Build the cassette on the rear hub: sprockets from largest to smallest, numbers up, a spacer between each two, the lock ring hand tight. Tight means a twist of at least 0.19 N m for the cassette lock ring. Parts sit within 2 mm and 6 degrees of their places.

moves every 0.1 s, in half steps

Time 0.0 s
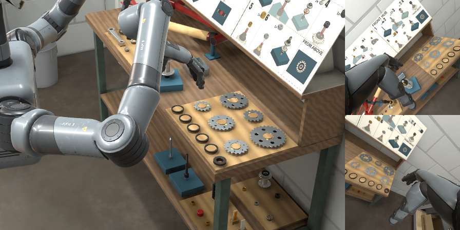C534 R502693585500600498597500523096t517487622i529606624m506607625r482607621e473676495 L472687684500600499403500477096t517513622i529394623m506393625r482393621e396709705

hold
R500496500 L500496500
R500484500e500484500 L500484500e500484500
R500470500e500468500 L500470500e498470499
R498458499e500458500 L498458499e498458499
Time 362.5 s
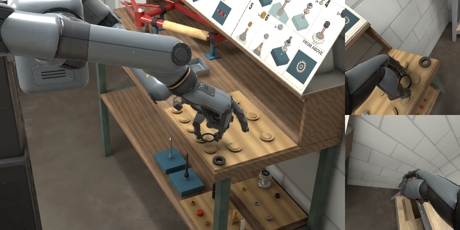C534 R523681510509600498599491489000t535577595i530610621m506540565r487538560e420603476 L528757614499600498400499502037t517486624i525431625m506433625r487458558e444695682

L486494533
L488494534e486484529
L489496537
L489498537
L486498538
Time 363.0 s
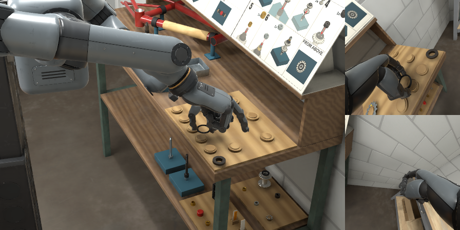C534 R523681510509600498599491489000t535577595i530610621m506540565r487538560e420603477 L524756624499600498400499502037t517486624i525431625m506433625r487458558e439692690

L486498538
L487498536
L488498534
L488498534
L487498536
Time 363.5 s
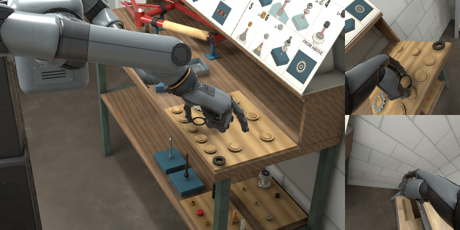C534 R523681510509600498599491489000t535577595i530610621m506540565r487538560e420603477 L521755634499600498400499503037t517486624i525431625m506433625r487458558e433688696

L486500538499500502500
L487498536e485476522
L489496537
L487496536
L487496536
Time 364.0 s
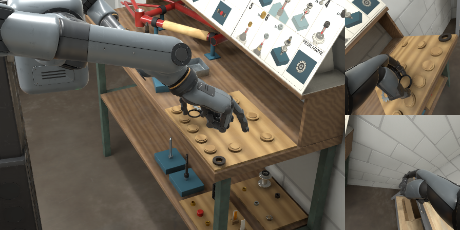C534 R523681510509600498599491489000t535577595i530610621m506540565r487538560e420603476 L517755645499600498400499503037t517486624i525431625m506433625r487458558e428682702

L487496536
L487498536
L487496536
L487496536
L487496536
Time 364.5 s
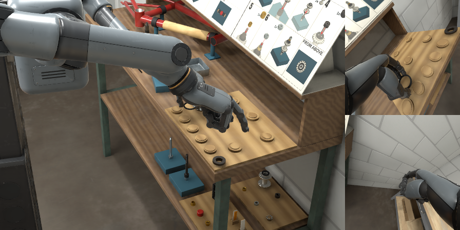C534 R523681510509600498599491489000t535577595i530610621m506540565r487538560e420603476 L514754655499600498400499503037t517486624i525431625m506433625r487458558e423676706

L488496534
L486496535
L487496536e486468515
L487492536
L487486536
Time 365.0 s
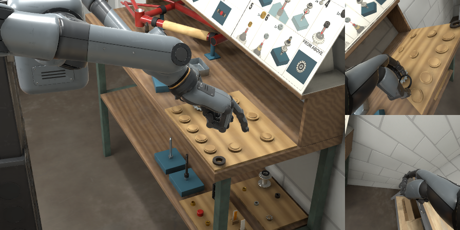C534 R523681510509600498599491489000t535577595i530610621m506540565r487538560e420603476 L511752664499600498400499503037t517486624i525431625m506433625r487458558e418669710

L486484535499500502500
L489482532
L492480531
L491478529
L491476529
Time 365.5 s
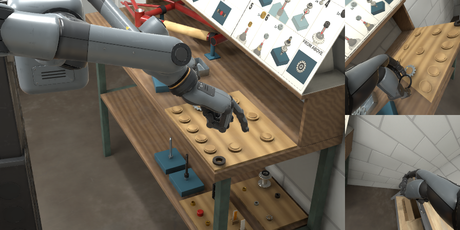C534 R523681510509600498599491489000t535577595i530610621m506540565r487538560e420603476 L508747673498600498400498503037t517486624i525431625m506433625r487458558e414659713

L491476529
L491478529
L490478531
L490478531
L490478531
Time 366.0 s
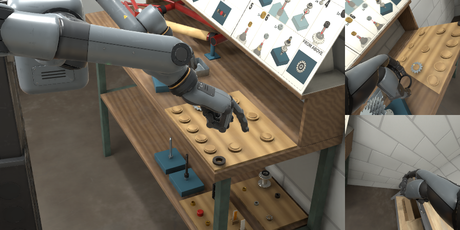C534 R523681510509600498599491489000t535577595i530610621m506540565r487538560e420603476 L506741681498600498400498503037t517486624i525431625m506433625r487458558e411649714

L488478530
L491476529
L492476527
L492476527
L490476526
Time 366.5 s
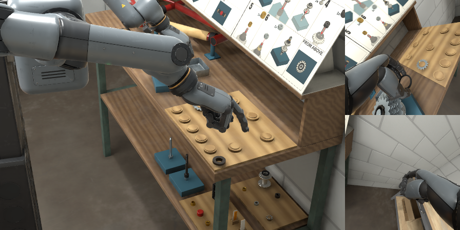C534 R523681510509600498599491489000t535577595i530610621m506540565r487538560e420603476 L503734689498600498400498502037t517486624i525431625m506433625r487458558e408639714

L490476526499500502500
L489478528
L489482532t502492499m500503499r500500499
L488488534
L487492536
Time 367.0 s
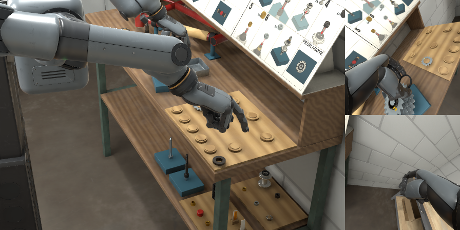C534 R523681510509600498599491489000t535577595i530610621m506540565r487538560e420603476 L500729697497600497400497503037t517486623i525431625m506433625r487458558e406630713

L487496536
L490498535
L490500535
L487500536
L486502535
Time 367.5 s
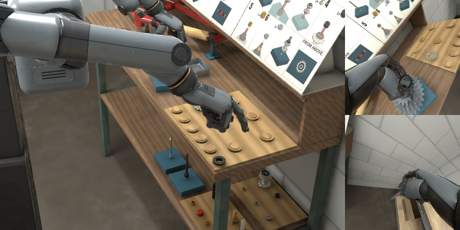C534 R523681510509600498599491489000t535577595i530610621m506540565r487538560e420603476 L497729707497600497400497503037t518486623i525431625m506433625r487458558e405626712

L487504532
L491506524
L495508515
L498508510
Lt500492500
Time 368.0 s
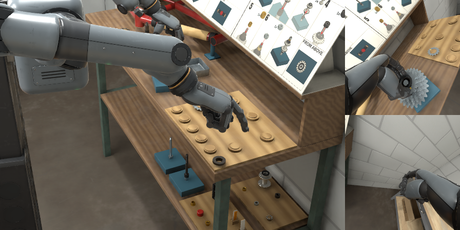C534 R523681510509600498599491489000t535577595i530610621m506540565r487538560e420603476 L495731713497600497400497503037t518486623i525431625m506433625r487458558e405625712

hold
L498500499
hold
hold
L502500501
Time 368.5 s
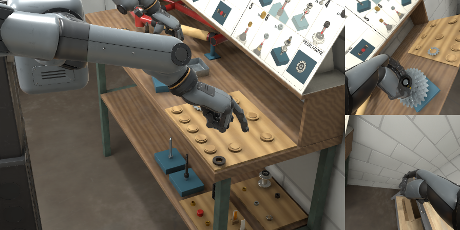C534 R523681510509600498599491489000t535577595i530610621m506540565r487538560e420603476 L495731713497600497400497503037t517486624i525431625m506433625r487458558e405625712

L501500503498500499500
L500502500
L500502500
hold
L500502500
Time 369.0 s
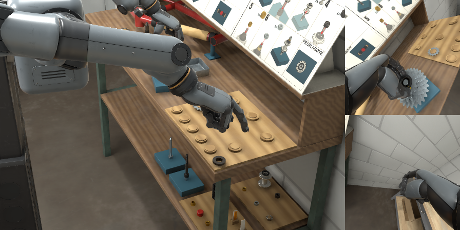C534 R523681510509600498599491489000t535577595i530610621m506540565r487538560e420603476 L495731713498600496400498503037t517486624i525431625m506433625r487458558e405626712

hold
hold
hold
L499500502
L499502502
hold
